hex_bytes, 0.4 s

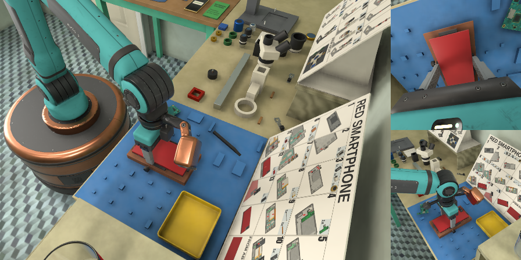R -89 599 393, 0 100 0, 46 0 89, 76. Camera 639, 2 80 61, 100 -2 0

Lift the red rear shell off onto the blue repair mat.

8018017A48008008005DE
